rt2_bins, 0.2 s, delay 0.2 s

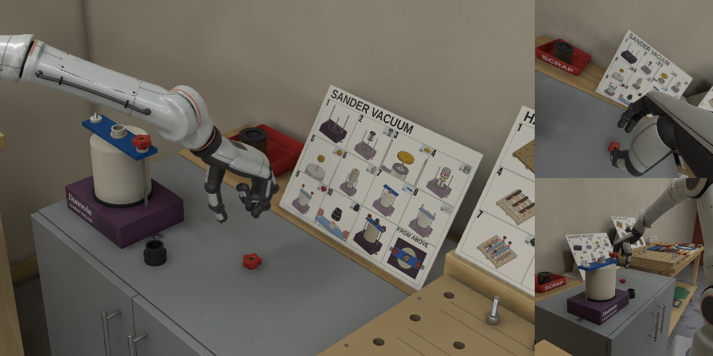R 515 -485 127, -1 2 -100, 90 -44 -2, 48, tips 22 32 177, 34 101 178, 9 102 178, -14 57 94, -30 55 84. Base. Camera -686 -1413 1114, 70 50 -51, 59 -81 1

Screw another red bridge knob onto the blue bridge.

0 129 121 108 128 128 120 165 128 128 128 128 128 128 128 128 128 128 128 128 128 128 128 128 128 128
